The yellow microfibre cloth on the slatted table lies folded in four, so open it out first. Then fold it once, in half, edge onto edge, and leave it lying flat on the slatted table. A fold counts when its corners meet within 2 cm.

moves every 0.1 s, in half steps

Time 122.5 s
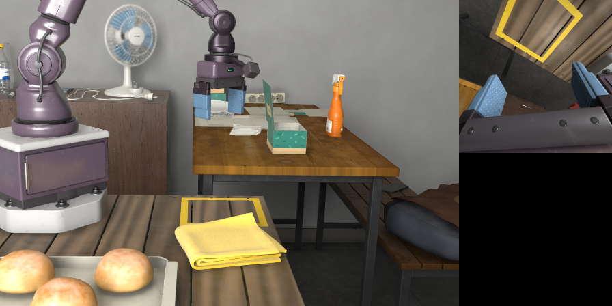C514 R498550549500600500434500425094e440454538

hold
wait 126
R511524469500478500492
R523548437500454500483
R528558422500444500500
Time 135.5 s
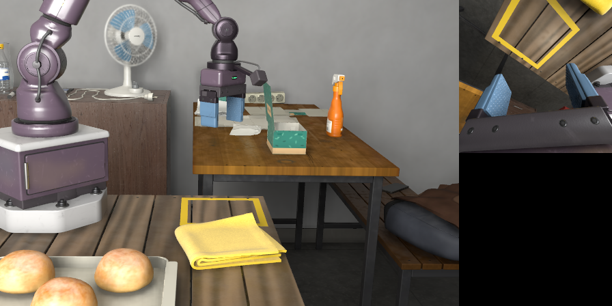C514 R500555543500600500447500415077e444456536

R528556424500444500492
R528556424500446500500
R528556424500446500491
R528556424500444498500
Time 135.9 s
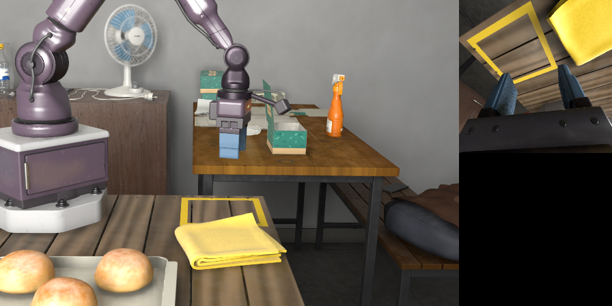C514 R506567526499600500486500401060e455463527

R529556426500444498492
R526556424500444500500
R525552429500448500500
R515532456500468498500
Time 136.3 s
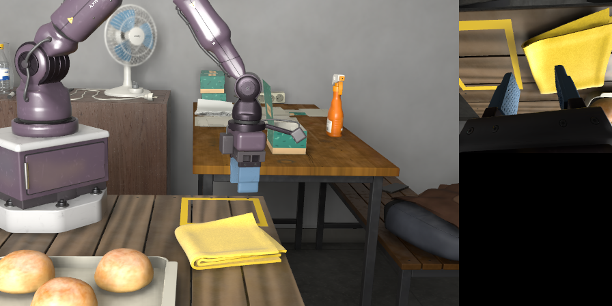C514 R511578512499600500522501402052e463473514

R505512487
hold
hold
R500498500
hold
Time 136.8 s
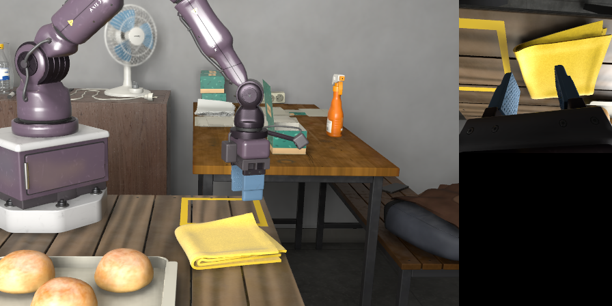C514 R512580509500600500531500405052e464474513

hold
hold
hold
hold
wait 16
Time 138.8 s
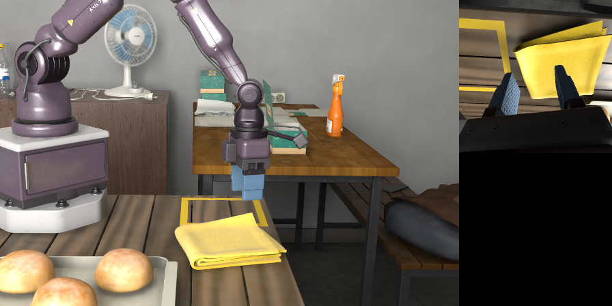C514 R512580509500600500531500405052e464474513

hold
hold
hold
hold
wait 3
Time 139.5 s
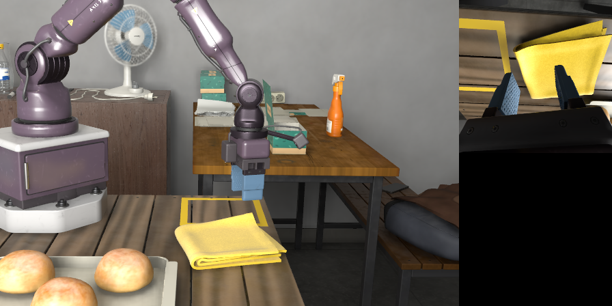C514 R512580509500600500531500405052e464474513

hold
hold
hold
hold
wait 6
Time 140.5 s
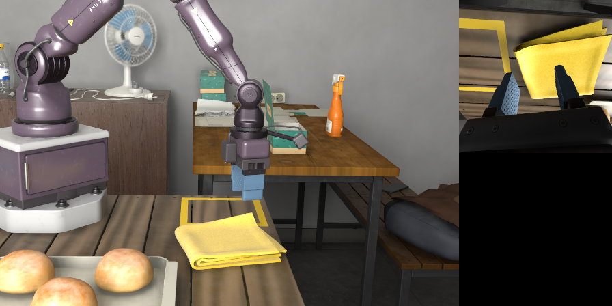C514 R512580509500600500531500405052e464474513

hold
hold
hold
hold
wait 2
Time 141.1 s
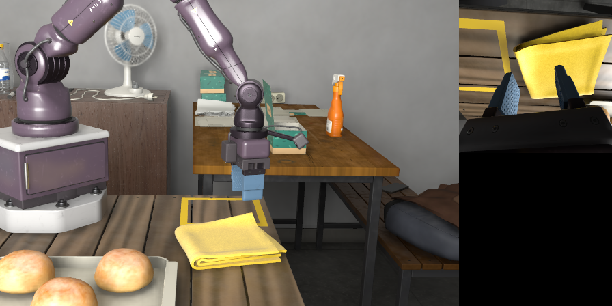C514 R512580509500600500531500405052e464474513

hold
hold
hold
R503532469
R507562441500502500500
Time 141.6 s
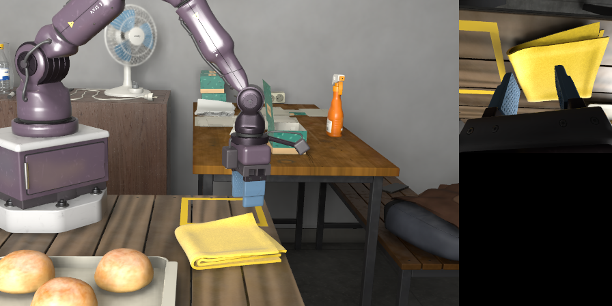C514 R513585504500600500530500405052e465476511

R504566446
R504552470500502500500
R501544487
R499536496
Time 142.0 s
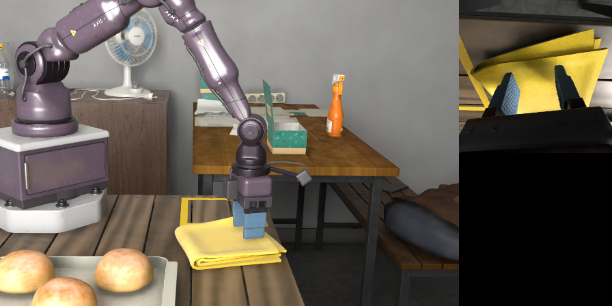C514 R513596498500600500529500404052e469486506

R500520500
R502506500500502500500
R506502499500510500500
R509502496500518500500
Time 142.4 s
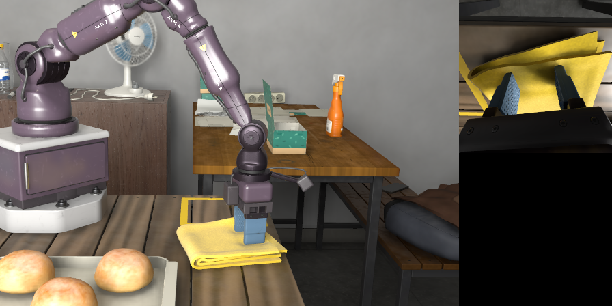C514 R514597498500600500525500403051e470488506

R511502493500522500500
R511502493500524500500
R511502493500524500500
R511496493500522500500
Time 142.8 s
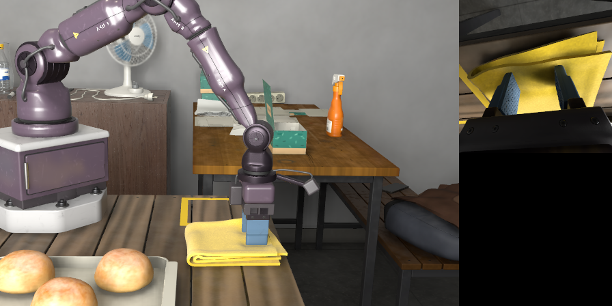C514 R516597497500600500508500400051e472489507

R507474503500514500500
R504452518496506499500
R504454538482502500500
R508468556465500500500
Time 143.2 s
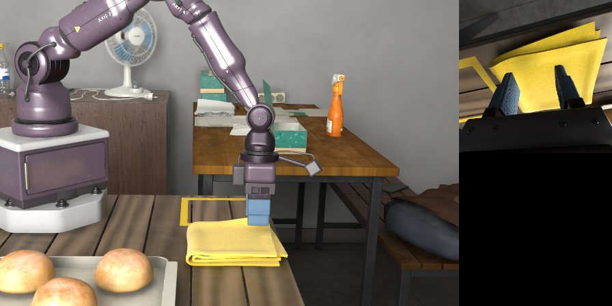C514 R517589502500600491503491400052e471483513

R511478567455498500500
R512484565454500498500
R507490541471500498500
R503498516489500498500
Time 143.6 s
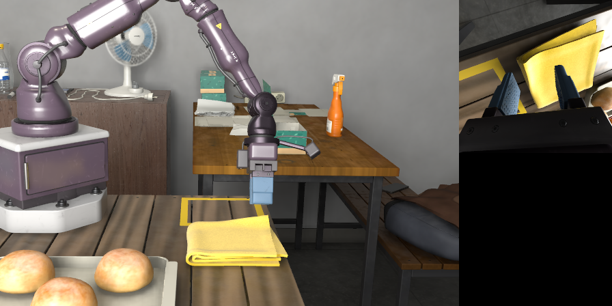C514 R519586513501594466503466406052e473482539

hold
R500500500
hold
hold
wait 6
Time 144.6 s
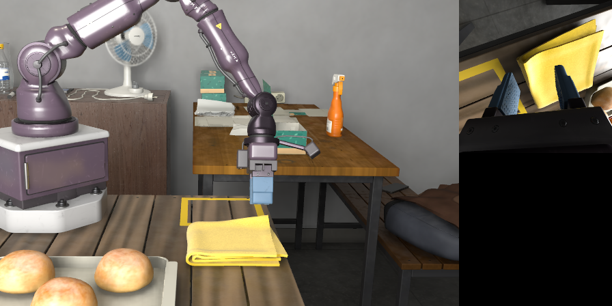C514 R519586513501594466503466406052e473482540

hold
hold
hold
hold
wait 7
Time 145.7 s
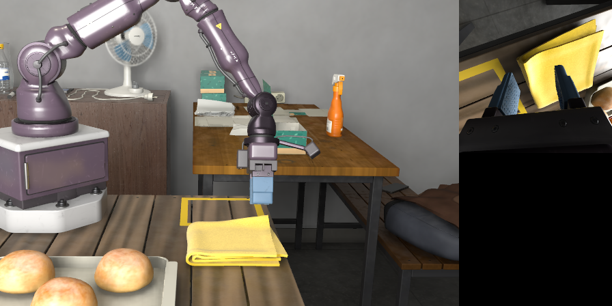C514 R519586513501594466503466406052e473482540

hold
hold
hold
hold
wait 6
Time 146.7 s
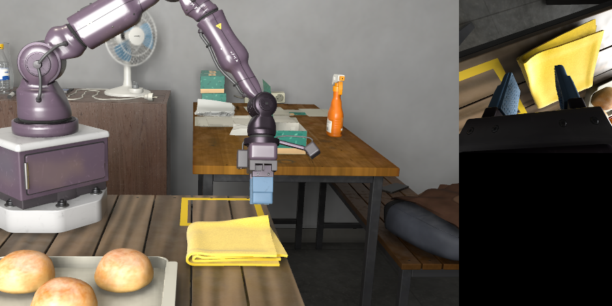C514 R519586513501594466503466406052e473482540

hold
hold
hold
hold
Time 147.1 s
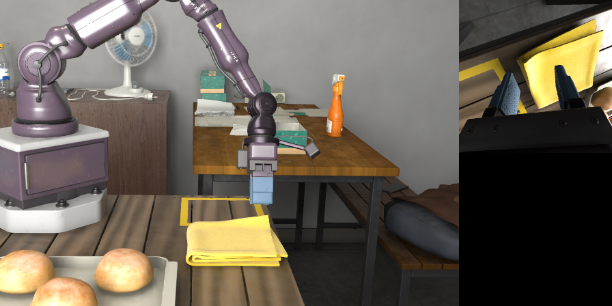C514 R519586513501594466503466406052e473482540

hold
hold
hold
hold
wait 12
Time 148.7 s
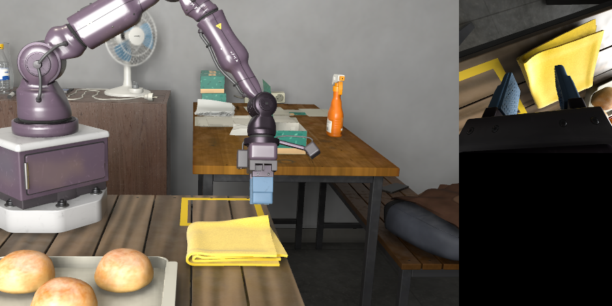C514 R519586513501594466503466406052e473482540

hold
hold
hold
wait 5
R500514498
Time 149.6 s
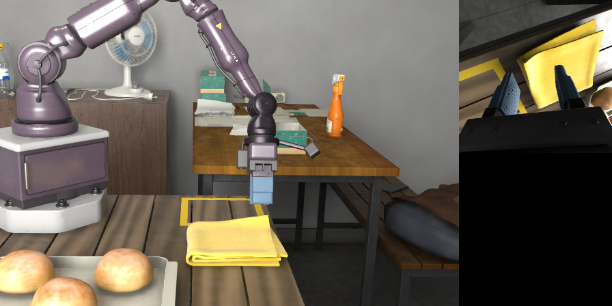C514 R519586513501594466503466406052e473482540

R499528496
R497534497
R497532497
R499532496
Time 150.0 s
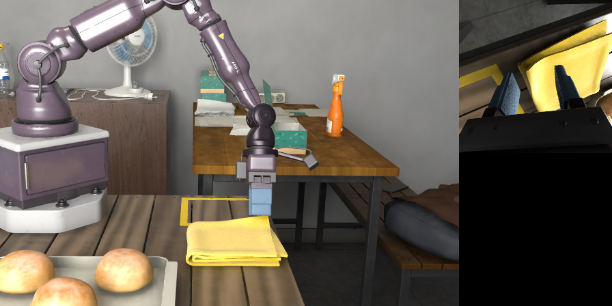C514 R519593512501594466503466406052e475486540

R499530494
R499518496
hold
R500500500
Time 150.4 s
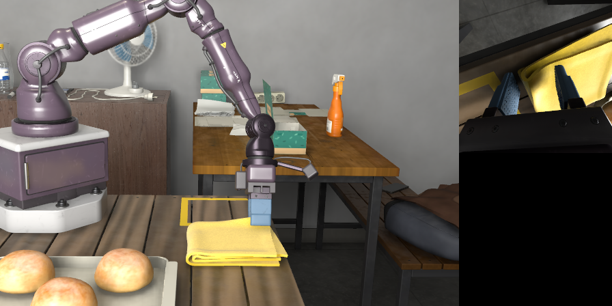C514 R519597512501594466503466406052e477489540

R500500500500500500495
hold
R500500500500500500495
hold
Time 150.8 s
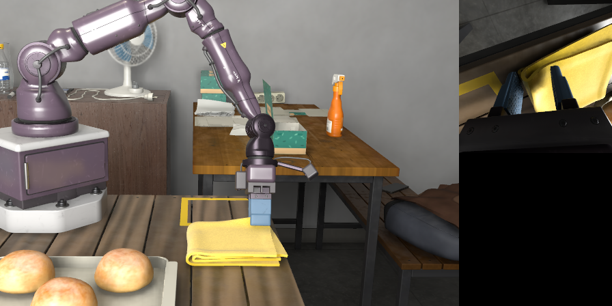C514 R519597512501594466503466406042e477489540

R498500500500500500495
hold
R500500500500500500495
hold
